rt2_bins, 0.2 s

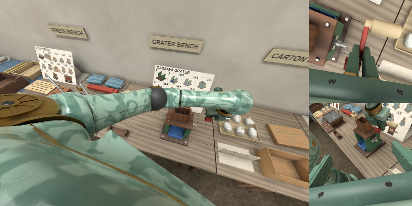R 339 -313 1148, 21 91 -35, 97 -24 -5, 110. L 506 -48 977, 27 14 -95, 43 -90 -1, 7. Base. Camera 103 40 1454, 52 34 -79, 55 -84 0

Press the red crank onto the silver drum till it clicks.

0 128 128 128 128 128 128 0 132 120 93 127 129 115 255 128 128 128
